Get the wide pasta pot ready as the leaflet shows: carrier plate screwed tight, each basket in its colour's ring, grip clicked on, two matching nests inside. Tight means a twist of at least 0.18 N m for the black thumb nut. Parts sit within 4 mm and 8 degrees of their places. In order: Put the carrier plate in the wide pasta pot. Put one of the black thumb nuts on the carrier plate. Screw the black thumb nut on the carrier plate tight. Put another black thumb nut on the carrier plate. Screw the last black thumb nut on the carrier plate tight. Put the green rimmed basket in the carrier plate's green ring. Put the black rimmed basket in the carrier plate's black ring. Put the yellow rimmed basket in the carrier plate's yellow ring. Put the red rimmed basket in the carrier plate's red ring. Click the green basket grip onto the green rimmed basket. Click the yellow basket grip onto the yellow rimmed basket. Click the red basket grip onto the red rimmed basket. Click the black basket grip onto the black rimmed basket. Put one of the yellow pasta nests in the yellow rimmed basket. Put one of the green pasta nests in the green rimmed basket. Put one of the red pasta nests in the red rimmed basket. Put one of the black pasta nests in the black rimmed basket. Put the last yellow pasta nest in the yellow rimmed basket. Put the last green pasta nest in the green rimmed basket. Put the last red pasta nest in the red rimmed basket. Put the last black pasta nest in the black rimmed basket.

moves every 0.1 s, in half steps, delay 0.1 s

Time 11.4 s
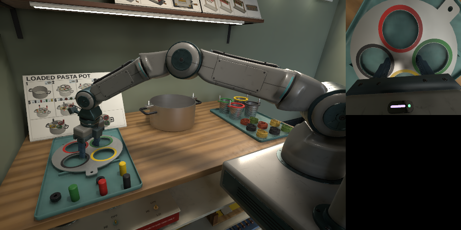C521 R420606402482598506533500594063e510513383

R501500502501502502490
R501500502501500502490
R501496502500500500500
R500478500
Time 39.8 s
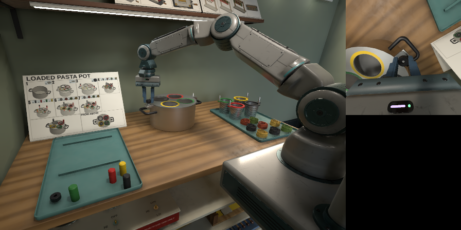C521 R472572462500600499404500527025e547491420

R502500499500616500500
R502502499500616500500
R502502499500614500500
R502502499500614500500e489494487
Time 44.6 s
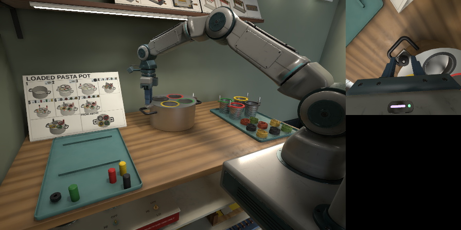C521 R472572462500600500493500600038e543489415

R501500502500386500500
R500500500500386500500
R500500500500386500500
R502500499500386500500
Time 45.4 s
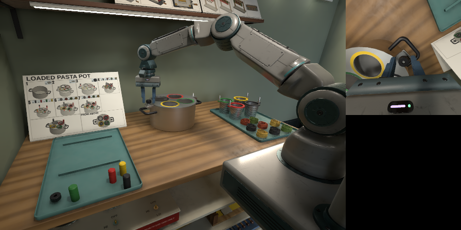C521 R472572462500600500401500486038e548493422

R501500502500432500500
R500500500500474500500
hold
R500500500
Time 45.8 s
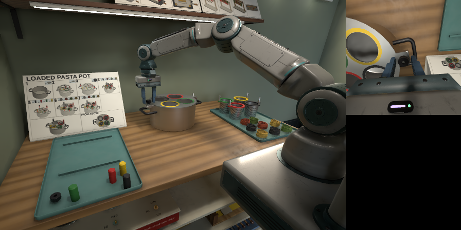C521 R472572462501600500410501457038e549494423

R500498500500500500494
R500500500
R500500500500500500494
hold
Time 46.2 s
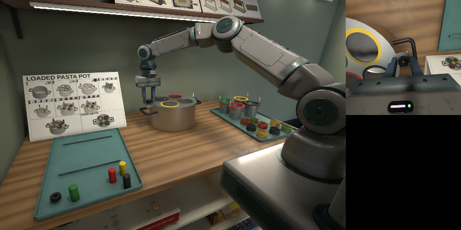C521 R472572462501600500410501457026e549494423

R500500500500500500494
hold
R500500500500508500500
R500500500500546500500
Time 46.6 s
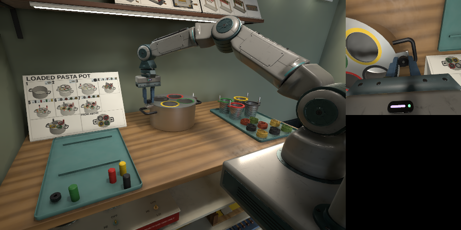C521 R472572462501600500409501459025e549494423

R500500500500588500494
R500500500500610500500
R503500501500614500500
R503500501500614500500
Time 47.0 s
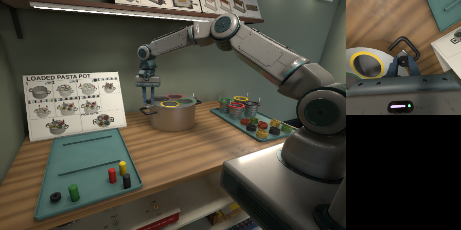C521 R472572462500600499404500527024e547492420

R503500501500614500500
R503500501500614500500
R503500501500614500500e491492486
R503500501500614500500
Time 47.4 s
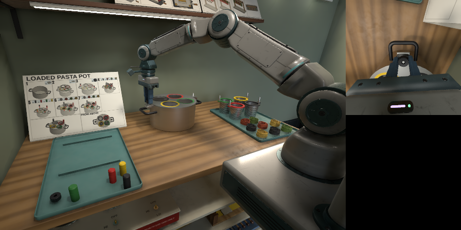C521 R472572462499600499454500589024e544490417

R504500500499614498500
R504500500499614498500
R504500498499614498500
R502500499499614498500
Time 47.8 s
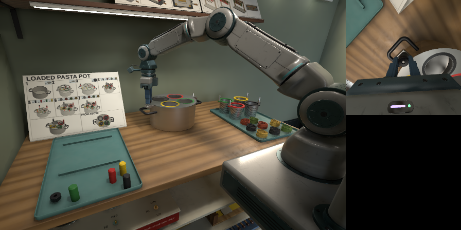C521 R472572462499600500534501594024e541488413

R500500500500614500500
R500500500500614500504
R500500500500614500500
R500500500500614500500
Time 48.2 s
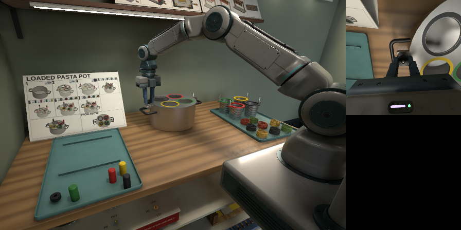C521 R472572462499600500592501540023e538487409

R500500500500614500500
R500500500500614500500
R502500499500614500500
R502500499500614500500
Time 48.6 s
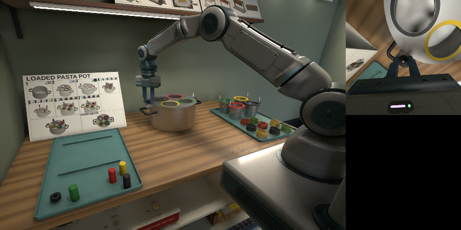C521 R472572462500600501592501460023e534487405

R503500501500614500500
R503500501500614500500
R502500499500614500500
R502500499500614500500
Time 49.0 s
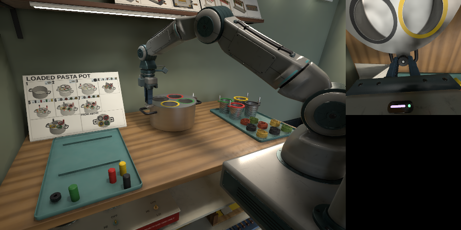C521 R472573462500600501533500406023e531488401

R504500500500606500500
R504500500499568498500
R504500500499528498500
hold
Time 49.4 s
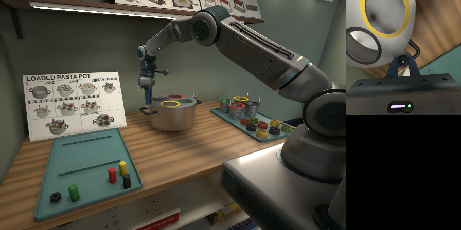C521 R472573462500600500483500402023e529489399

hold
R504500500500498500515
hold
hold
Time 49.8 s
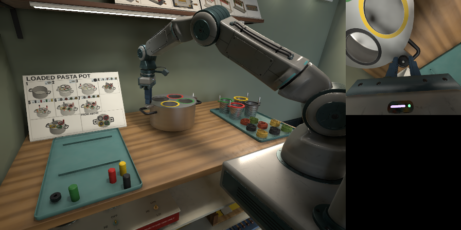C521 R473572462500600501482501402038e529489399

hold
R499500498499492498500
R499500498499454498500
R499500498500412500500
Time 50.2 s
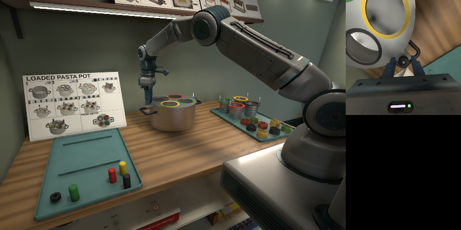C521 R473573462501600500495500400038e529489400

R500498500500390500500
R500498500500386500500
R500500500500386500500
R500500500498386501500
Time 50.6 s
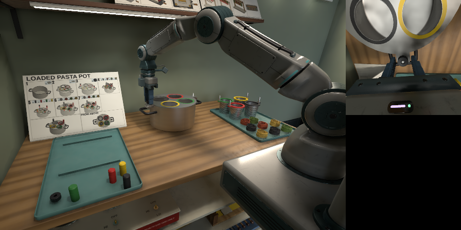C521 R472573462501600501569500427038e533488403

R500500500500386500500
R500500500500386500500
R500500500500386500500
R500498500500388500500
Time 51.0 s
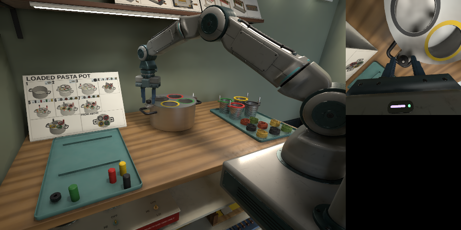C521 R472573462500600501600500500038e536487407

R500498500500388500500e521502525
R500500500500386500500
R503500501500386500500
R503500501500386500500
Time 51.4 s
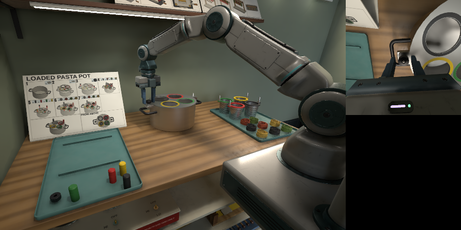C521 R472572462499600501568500573038e540488411

R502500499499386498500
R500500500499386498500
R500502500500386500500
R500500500500386500500
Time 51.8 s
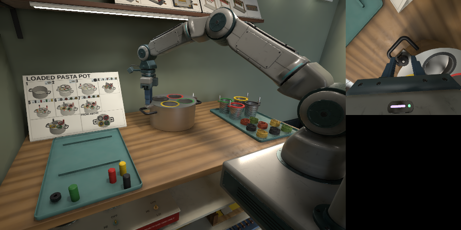C521 R472573462500600500493500600038e543489415

R500500500500386500500
R500500500500388500500
R500500500500388500500
R502500499500386500500
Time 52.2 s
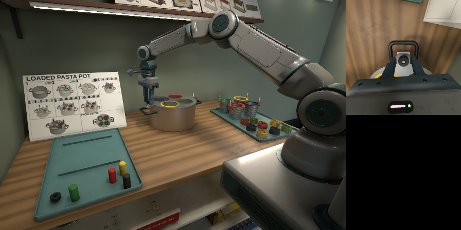C521 R472572462500600500423500564038e546491419

R500500500500386500500
R500500500500386500500
R500500500500386500500
R500500500500394500500
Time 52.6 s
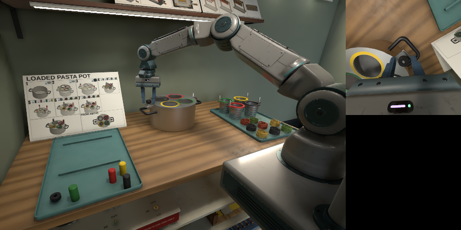C521 R472573462501600500401501487038e548493422

R500500500500432500500
R500498500500472500500
hold
R500500500
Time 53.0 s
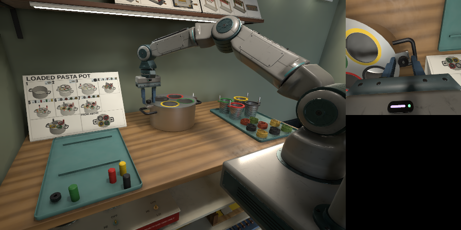C521 R472572462501600500410501457038e549494423

R500500500498502501494
hold
R500500500500500500494
hold
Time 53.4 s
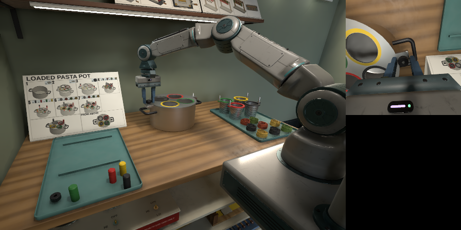C521 R472572462501600499410500457026e549494423

R500500500500500500494
hold
R500500500500508500500
R500500500500546500500
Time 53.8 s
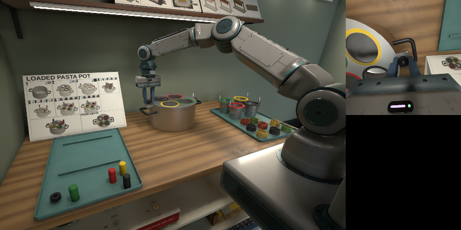C521 R472573462501600499409500459024e549494423

R500500500500586500494
R500500500500610500500
R500500500500614500500
R503500501502614499500
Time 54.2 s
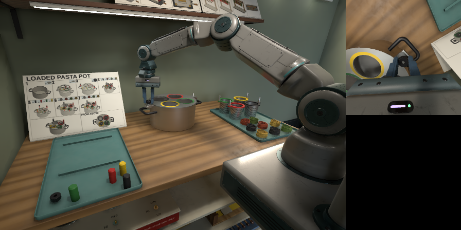C521 R472573462500600499404500528024e547492420

R503500501502614499500e492490488
R503500501500614500500
R503500501500614500500
R503500501499614498500
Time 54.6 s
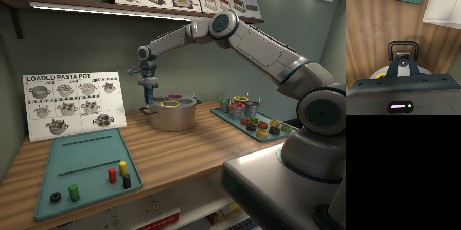C521 R472573462499600499454500589024e545490417

R504500500499614498500
R504500500499614498500
R504500500500614500500
R504500498500614500500
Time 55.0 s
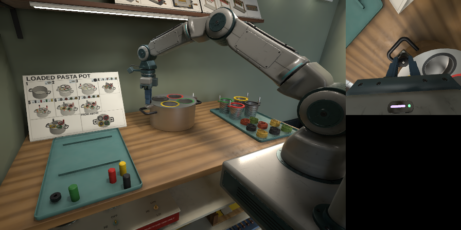C521 R472573462499600500534500594024e542488413

R504500498499614498500
R504500498499614498500
R504500498499614498500
R504500498499614498500
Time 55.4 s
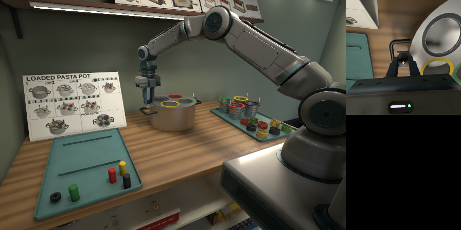C521 R472573463499600501592500539024e538487409

R501500497500614500500
R501500497500614500500
R501500497500614500500
R501500497500614500500
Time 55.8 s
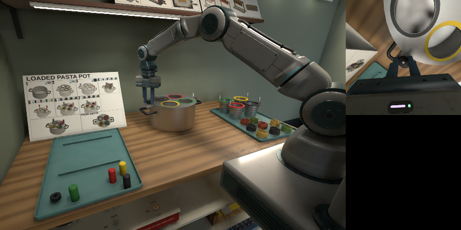C521 R472573462500600501591501460024e535487405

R500500496500614500500
R500500496500614500500
R501500497500614500500
R499500498500614500500
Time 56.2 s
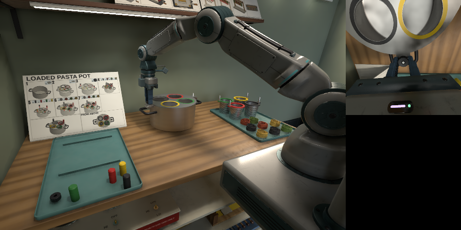C521 R472573462500600501533501406024e531488401

R499500498500606500500
R499500498500568500500
hold
R499500498500504500500
